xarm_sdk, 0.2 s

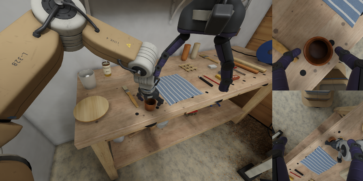R 347 14 318, 0 0 -100, 0 100 0, 126, tips 0 -74 146, 0 74 147. L 498 134 50, 41 0 -91, 1 -100 1, 73, tips 0 45 146, 0 -44 147. Camera 101 36 460, 70 31 -64, 41 -91 0
right.set_servo_cartesian([347.1, 14.0, 318.4, -179.9, -0.1, -180.0])
right.set_gripper_position(850)
right.move_thumb(0.0, -74.4, 146.1)
right.move_index(0.0, 73.6, 146.7)
left.set_servo_cartesian([497.6, 134.0, 49.9, 179.7, -23.9, 0.6])
left.set_gripper_position(492)
left.move_thumb(0.0, 45.3, 146.0)
left.move_index(0.0, -44.4, 146.7)

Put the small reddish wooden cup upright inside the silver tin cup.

right.set_servo_cartesian([347.0, 14.1, 318.5, -179.9, -0.1, -180.0])
left.set_servo_cartesian([497.7, 134.1, 50.4, 179.6, -24.0, 0.6])
left.set_gripper_position(485)
left.move_thumb(0.0, 42.8, 146.0)
left.move_index(0.0, -42.1, 146.8)
